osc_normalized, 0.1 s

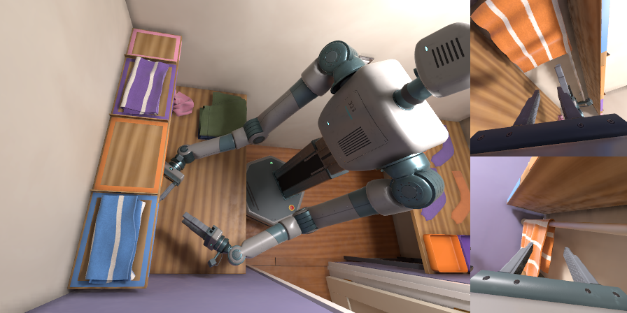R 850 -83 232, 82 56 11, 56 -83 0, 80. L 726 49 193, 55 -82 -14, -18 -28 94, 46. Base. Camera 724 138 1202, -28 -26 -92, -92 36 17

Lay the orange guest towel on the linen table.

[0.040, 0.041, -0.002, 0.000, 0.000, 0.000, -0.25, 0.000, 0.000, 0.000, 0.000, 0.000, 0.000, 0.28, 0.000, 0.000, 0.000]
